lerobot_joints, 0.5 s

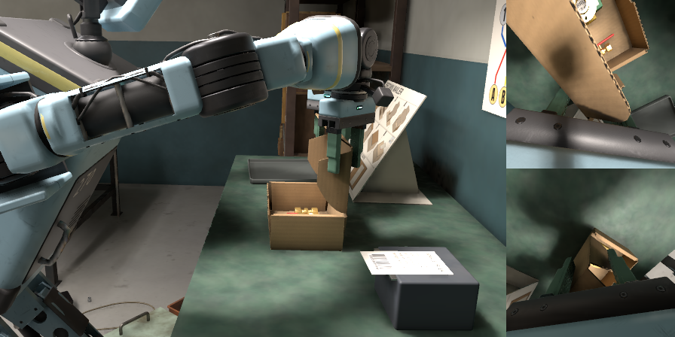R joints 138 10 -98 63 -72 95 98, 598 -56 1026, 0 0 -100, -72 -69 0, 55. L joints 134 18 -90 68 101 -99 95, 600 113 1026, 0 0 -100, -70 72 0, 55. Torso joints 368. Base. Camera 422 -941 1253, 1 97 -26, 100 0 1
{"right_j1.pos": 138.4, "right_j2.pos": 9.8, "right_j3.pos": -97.7, "right_j4.pos": 62.6, "right_j5.pos": -71.9, "right_j6.pos": 94.8, "right_j7.pos": 98.3, "right_grip.pos": 50, "left_j1.pos": 134.1, "left_j2.pos": 18.4, "left_j3.pos": -89.8, "left_j4.pos": 68.3, "left_j5.pos": 100.9, "left_j6.pos": -99.4, "left_j7.pos": 95.0, "left_grip.pos": 50, "t1.pos": 368.0, "forward.pos": 0.0, "left.pos": 0.0, "turn_left.pos": 0.0}

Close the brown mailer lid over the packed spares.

{"right_j1.pos": 139.1, "right_j2.pos": 16.6, "right_j3.pos": -98.0, "right_j4.pos": 81.0, "right_j5.pos": -71.7, "right_j6.pos": 90.7, "right_j7.pos": 109.2, "right_grip.pos": 50, "left_j1.pos": 134.2, "left_j2.pos": 25.5, "left_j3.pos": -90.8, "left_j4.pos": 85.7, "left_j5.pos": 102.6, "left_j6.pos": -96.4, "left_j7.pos": 105.0, "left_grip.pos": 50, "t1.pos": 367.4, "forward.pos": 0.1, "left.pos": 0.0, "turn_left.pos": 0.0}
